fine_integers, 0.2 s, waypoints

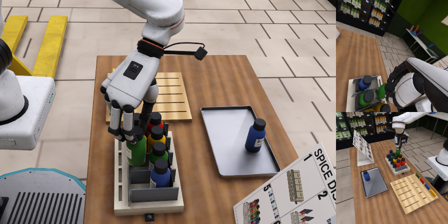R 497 -210 1039, 1 -1 -100, -59 -81 0, 25, tips 21 42 176, 33 89 178, 8 87 178, -15 61 79, -31 59 72. Base. Camera 534 -839 1644, 5 76 -65, 100 -1 6
49659,-21040,103879,29846,-9692,169,2498,2133,4174,17623,3325,8885,17835,814,8719,17765,-1467,6085,7933,-3132,5936,7194,0,0,0

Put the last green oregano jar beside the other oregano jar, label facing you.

49824,-20961,102910,29793,-9814,237,1013,2426,6760,16826,3069,7270,17324,807,7813,17424,-1494,6058,7950,-3024,5931,7257,2,1,0
